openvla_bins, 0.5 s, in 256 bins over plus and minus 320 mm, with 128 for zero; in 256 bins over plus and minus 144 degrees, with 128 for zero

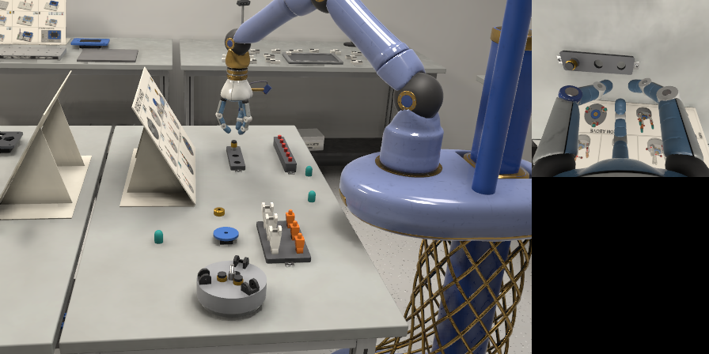R -88 -144 1831, -4 92 38, -30 35 -89, 28, tips 0 -22 146, 19 11 146, -19 11 147. Base. Camera 1526, 4 -92 -39

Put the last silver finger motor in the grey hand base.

125 131 170 128 128 128 49 128 128 128 128 128 128 128 128 128 128 128 128
